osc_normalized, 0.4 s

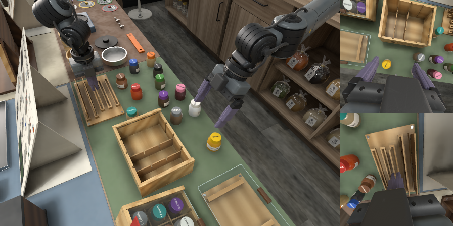R 243 -376 870, 0 0 -100, 71 -71 0, 2. L 303 53 959, 30 -30 -91, -71 -71 0, 94. Base. Camera 711 61 1415, -61 -19 -77, -31 95 1

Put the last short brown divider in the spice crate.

[0.064, 0.149, 0.323, -0.003, -0.008, -0.219, 1.00, 0.000, 0.000, 0.000, 0.000, 0.000, 0.000, -1.00, 0.000, 0.000, 0.000]
